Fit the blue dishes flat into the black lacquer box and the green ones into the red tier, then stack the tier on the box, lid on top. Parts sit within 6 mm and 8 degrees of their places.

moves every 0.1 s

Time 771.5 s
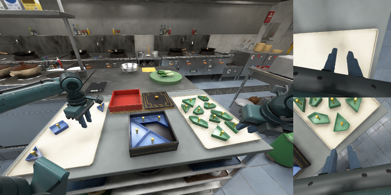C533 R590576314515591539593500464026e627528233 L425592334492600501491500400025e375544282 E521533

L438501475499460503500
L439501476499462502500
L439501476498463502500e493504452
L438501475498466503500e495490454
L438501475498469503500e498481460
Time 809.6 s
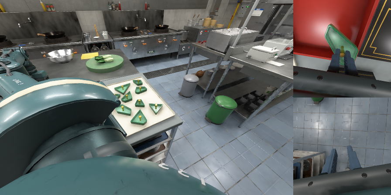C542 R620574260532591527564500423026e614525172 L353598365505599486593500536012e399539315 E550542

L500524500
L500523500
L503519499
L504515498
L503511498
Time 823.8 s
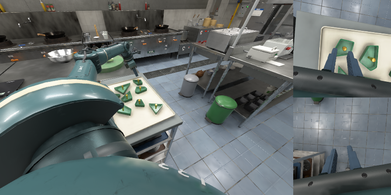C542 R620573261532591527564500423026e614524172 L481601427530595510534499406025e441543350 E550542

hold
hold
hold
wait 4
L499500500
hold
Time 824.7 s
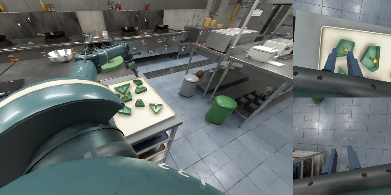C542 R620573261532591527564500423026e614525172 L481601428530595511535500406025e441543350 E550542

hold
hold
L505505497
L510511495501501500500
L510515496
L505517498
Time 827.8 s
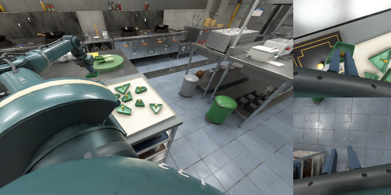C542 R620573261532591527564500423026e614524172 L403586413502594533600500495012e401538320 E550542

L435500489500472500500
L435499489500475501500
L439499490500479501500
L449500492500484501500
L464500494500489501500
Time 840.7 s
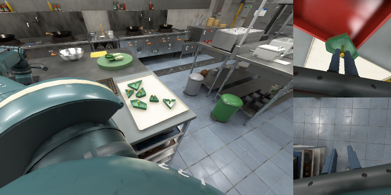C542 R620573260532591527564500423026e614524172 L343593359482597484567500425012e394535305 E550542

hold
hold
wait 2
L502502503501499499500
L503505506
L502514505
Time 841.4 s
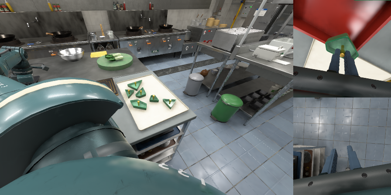C542 R620573261532591527564500423026e614524172 L344593360483597484567500426012e394535306 E550542

L501522502
L500525500
L500523499
L499519497
L499515496
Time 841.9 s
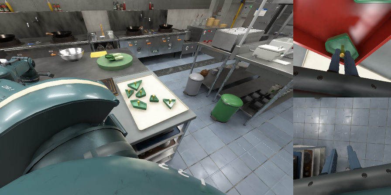C542 R620573261532591527564500423026e614524172 L344604361483597484567500426012e395541307 E550542

L499510497
L499506499
L500503500
hold
L500501500
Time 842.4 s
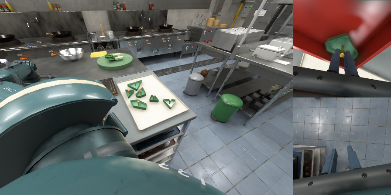C542 R620573261532591527564500423026e614524172 L343608360483597484567500426012e395543307 E550542

hold
hold
L499501500500499500500
L499500499
L499500499
L499500499500500500515
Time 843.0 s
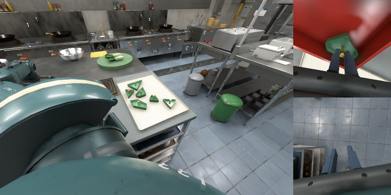C542 R620573261532591527564500423026e614524172 L343608360483597484568500426013e395543307 E550542

L499500499500500500513
hold
L500500501
L500497501
L501479501
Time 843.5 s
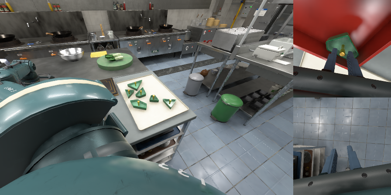C542 R620573261532591527564500423026e614524172 L343607360483597484568500426025e395542307 E550542

L504461501500501500500
L520456505500505500500
L540463510500510500500
L556479515500518500500
L565492517500525500500
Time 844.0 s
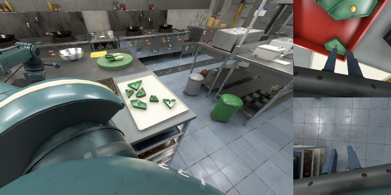C542 R620573261532591527564500423026e614524172 L361590365479597488552501415025e392532299 E550542

L569500518499531499500
L569501518499534499500
L570501518500537499500
L570500518500538499500e501503506
L570500518500540500500e503503512
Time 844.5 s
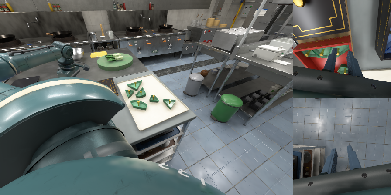C542 R620573261532591527564500423026e614525172 L396590374476597502491500400025e392532298 E550542

L569501518500541500500e505504517
L569501517499540500500
L569500518500540499500
L569501518500538499500
L568500517500537499500
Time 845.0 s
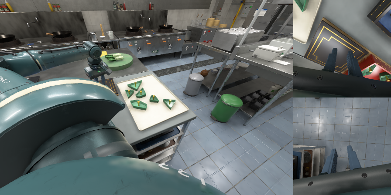C542 R620573261532591527564500423026e614524172 L433590383483597517427500432025e396532310 E550542

L568500517500534500500e519508535
L567501517500531500500e523510537
L566506517501527499500
L560514515500522499500
L540523510500513500500
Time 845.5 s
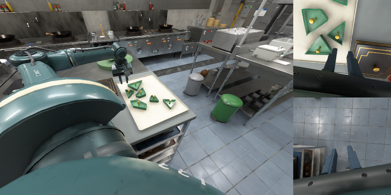C542 R620573261532591527564500423026e614524172 L463593391493597523404500472025e409536329 E550542

L520528505
L506520502
hold
hold
hold
L498512500
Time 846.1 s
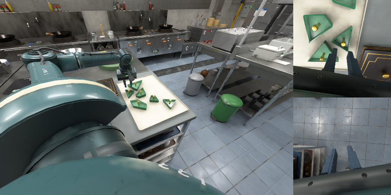C542 R620573261532591527564500423026e614524172 L469601392494597523403500476025e413537333 E550542

L498523500500500499500
L498526500
L499522500
L500514500
L500507500501500500475
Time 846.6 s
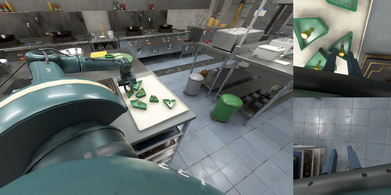C542 R620573261532591527564500423026e614524172 L468611392495597523403500476025e414538334 E550542

hold
hold
hold
L500497500
L500480500
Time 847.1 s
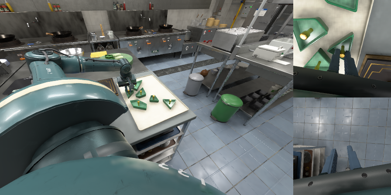C542 R620573261532591527564500423026e614524172 L468612392495597524403501476012e414538334 E550542

L498462500
L486450496499495500500
L472451492499487500500e482498482
L458467489500472500500
L451486487499459500500
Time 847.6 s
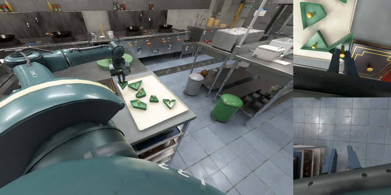C542 R620573261532591527564500423026e614524172 L458590390491597523410501457012e406536326 E550542

L450497487499453500500
L454500489499452500500
L458501489499452500500
L460500489499452500500e494500491
L462500489499452501500e494502491
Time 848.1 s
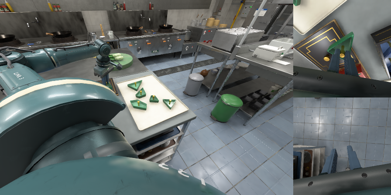C542 R620573261532591527564500423026e614524172 L434590383477597507475501403012e401534319 E550542

L464500490499452500500e495501492
L465500491500452500500e496498493
L465500490500452500500e496498493
L465500490500452501500e496502494
L465500490500452500500
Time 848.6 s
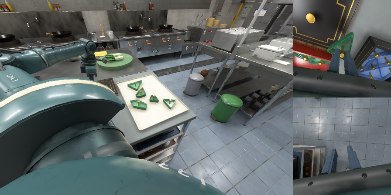C542 R620573261532591527564500423026e614524172 L415590378480597486559500419012e399534315 E550542

L465500491500453500500
L464500490500453500500
L464500490500453500500
L463500490500452500500
L460500490500452500500
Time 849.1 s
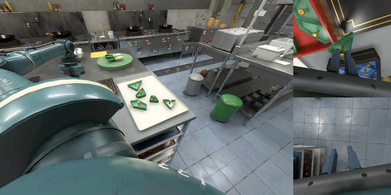C542 R620574261532591527564500423026e614525172 L396590373498597476600500493012e396534310 E550542

L458499489500453500500
L454499488500454500500e497506492
L452501488500455500500
L459508489500466501500
L471512493500479501500
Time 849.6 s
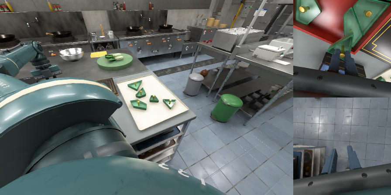C542 R620573261532591527564500423026e614524172 L374591367516597481575500566012e395536308 E550542

L485509497500491501500
hold
L500501500
hold
hold
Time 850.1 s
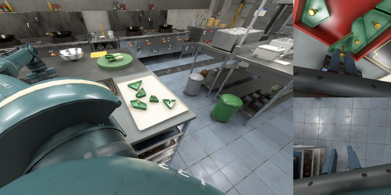C542 R620573261532591527564500423026e614524172 L370594366517597483570501572012e395538309 E550542

L497502499
L495505499500499499500
L496514499
L499522500
L500525500
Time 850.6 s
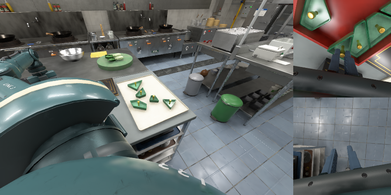C542 R620573261532591527564500423026e614524172 L368599366518597483569500572012e396540310 E550542

L501523500
L503519501
L506516501
L505511501
L502506499
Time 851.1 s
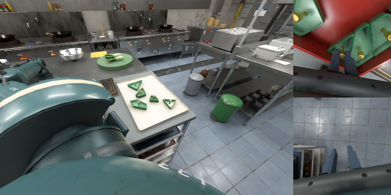C542 R620573261532591527564500423026e614524172 L370609366518597483569500572012e396544310 E550542

L500503500
hold
hold
L499502500
L498501501
hold
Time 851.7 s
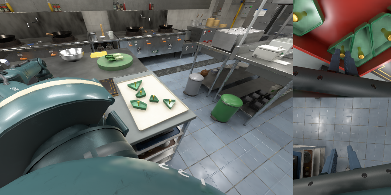C542 R620573261532591527564500423026e614524172 L370609366518597483569500572012e396545311 E550542

L499501501501501500515
L499501500501501500513
hold
L500500500
L500496500
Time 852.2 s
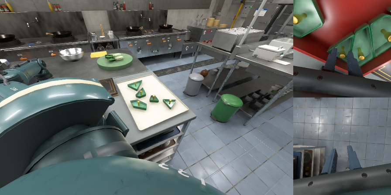C542 R620573261532591527564500423026e614524172 L370609366518597483570500572025e396545310 E550542

L500481501
L503464502
L516456507500501501500
L531460514501503501500
L546475521502507502500
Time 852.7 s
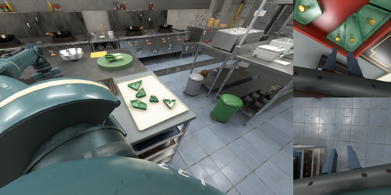C542 R620573261532591527564500423026e614524172 L376593369516597484571500570025e395538308 E550542

L555491525503509503500
L560499527504511503500
L561501528505513503500
L561500528506514503500
L560500528506515503500
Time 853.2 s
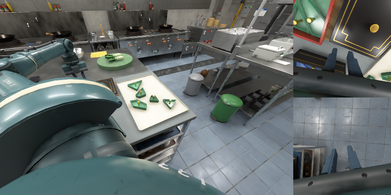C542 R620573261532591527564500423026e614524172 L406591383507599489584500554025e398537313 E550542

L559500528507515503500
L559500527507515503500
L559500527507515503500
L560500528507515502500
L559500527507515501500
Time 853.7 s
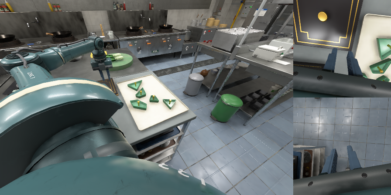C542 R620573261532591527564500423026e614524172 L437590397500600501596500529025e407537327 E550542

L559500527507514501500
L559500527507513501500
L559501528507512501500
L556508527505510501500
L550517523504507500500e536505523
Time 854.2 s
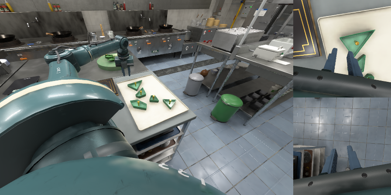C542 R620573261532591527564500423026e614524172 L468592412499599512600500507025e425540343 E550542

L533525515503504500500e524503514
L514526507
L503518503
hold
hold
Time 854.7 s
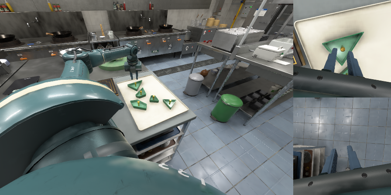C542 R620573261532591527564500423026e614524172 L478601416499599515600500503025e433542347 E550542

hold
L500511500
L502522500499501499500
L502525500
L500520500500500500500
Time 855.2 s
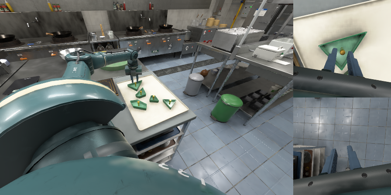C542 R620573260532591527564500423026e614524172 L478609416500599514600499502025e434543347 E550542

L500513500
L500507500500500500475
hold
hold
hold
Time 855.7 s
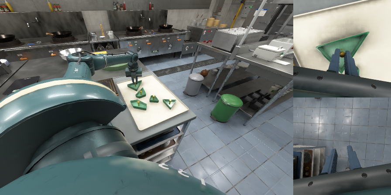C542 R620573261532591527564500423026e614524172 L478612416500599514600500502013e435544347 E550542

L500497500
L500481500
L498462499
L486450495500499500500
L470451491
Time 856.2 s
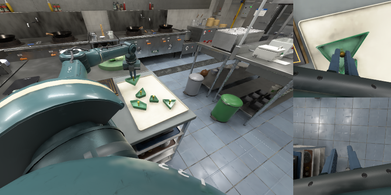C542 R620573261532591527564500423026e614524172 L474596414500599514600500503013e431541346 E550542

L452467486500497500500
L440486482500496500500
L434497479499495500500
L435499479499494500500e462497467
L434500480500493500500e466498465
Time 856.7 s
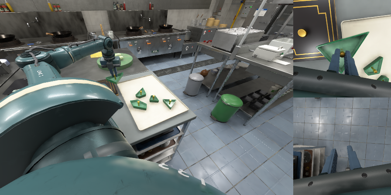C542 R620573261532591527564500423026e614524172 L442590405499599514599499512013e411537331 E550542

L435500480500493500500e471498466
L434500479500493501500e475496467
L433500479500493501500e478499467
L433500479500493500500
L434500480500493500500
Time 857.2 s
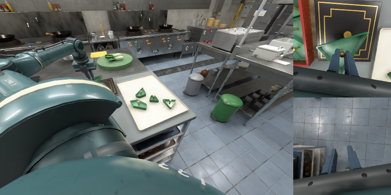C542 R620573261532591527564500423026e614524172 L411590395498599514597499523013e398537313 E550542

L433500480500493501500
L433499479500493501500
L434499479500493501500
L433500480500493501500
L434500480500494501500
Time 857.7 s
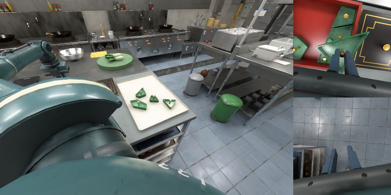C542 R620573261532591527564500423026e614524172 L372590384496599513593499536013e393536303 E550542

L437501481500495501500
L452506485
L470512491500498501500
L486510496
hold
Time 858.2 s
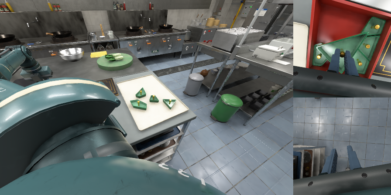C542 R620573260532591527564500423026e614524172 L354594378495599513592500540013e394538305 E550542

hold
L500499500
hold
L500500501
L499502502499500499500
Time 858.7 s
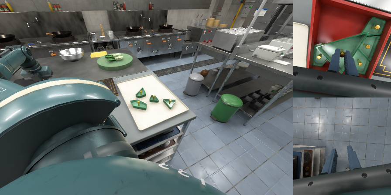C542 R620573261532591527564500423026e614524172 L354594378495599513592500540013e394538305 E550542

L498505503
L499514502
L500522501
L500525500
L500523500
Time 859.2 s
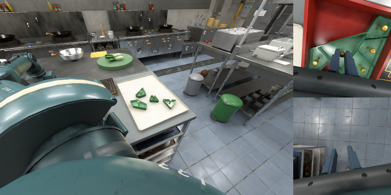C542 R620573261532591527564500423026e614524172 L353603379495599512592499540013e395542308 E550542

L503519499
L505515498
L503510498
L501506499
hold
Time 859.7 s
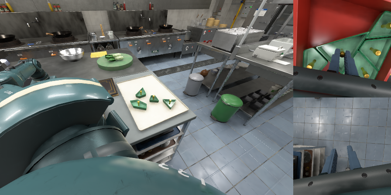C542 R620573261532591527564500423026e614524172 L354609378495599512592499540013e395545307 E550542

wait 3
L500501500
hold
L500501500500501500515
L500501500500501500513
hold
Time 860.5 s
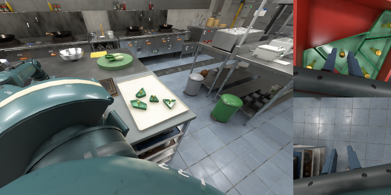C542 R620573260532591527564500423026e614524172 L354609378495599512592499539028e395546307 E550542

hold
L500496500
L500479500
L504462500
L520456499499503499500
